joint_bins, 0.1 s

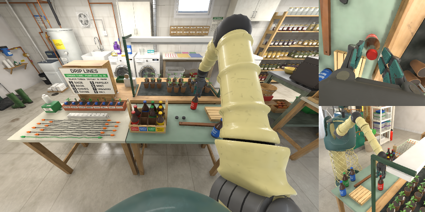R joints 132 28 -26 74 4 -52 78, 741 -733 979, 0 -1 -100, 88 -47 0, 50. Torso joints 655. Base. Camera 128 -40 1515, 70 -34 -62, -44 -90 0

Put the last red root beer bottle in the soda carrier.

128 128 128 128 128 128 128 113 128 128 128 128
